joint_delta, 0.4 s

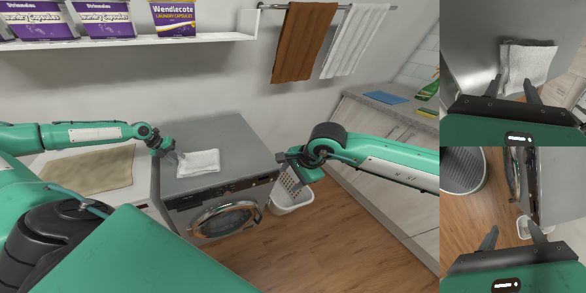R joints 94 29 -92 113 -94 80 -50, 515 -30 994, 12 14 -98, 70 69 18, 65. L joints 37 96 -58 115 112 -44 -139, 459 444 908, 31 -46 -83, 47 -69 56, 50. Torso joints 629. Head 28 42. Camera 128 42 1426, 65 35 -67, 47 -88 0

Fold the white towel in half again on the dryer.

R500500500499500500499500 L519509584530394322653500
